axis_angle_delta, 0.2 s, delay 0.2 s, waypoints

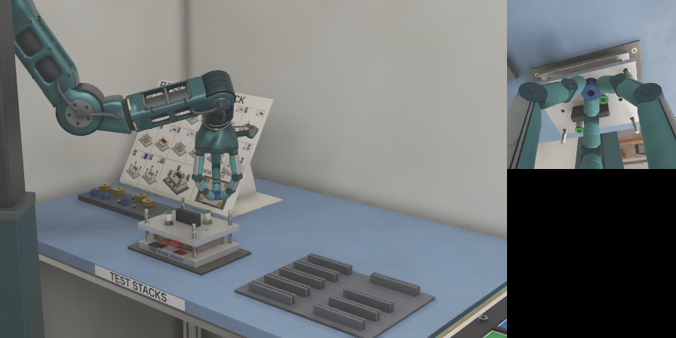R 204 -424 114, 1 0 -100, -100 -9 -1, 13, tips 0 -16 152, 13 8 152, -12 7 152. Base. Camera -1459 -525 641, 96 1 -27, 1 -100 0

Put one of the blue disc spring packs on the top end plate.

position: -4.3 -2.9 -0.5; rotation: -0.42 0.91 -0.08 0.3; gripper: 0.0; thumb: 0.0 1.6 -0.8; index: -1.7 -1.0 -1.1; middle: 1.8 -1.2 -1.1
base: 0.0 0.0 0.0
